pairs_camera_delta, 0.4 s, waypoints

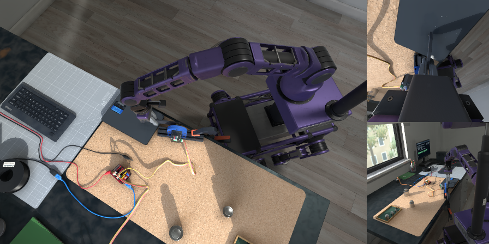R -116 -2 1029, 24 38 89, 13 -92 36, 5. Camera 1020, 0 -36 -93

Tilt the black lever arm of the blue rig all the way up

position x=+3 y=-11 z=-20 rotation rx=+1.7 ry=-12.0 rz=+4.6 grip=-5
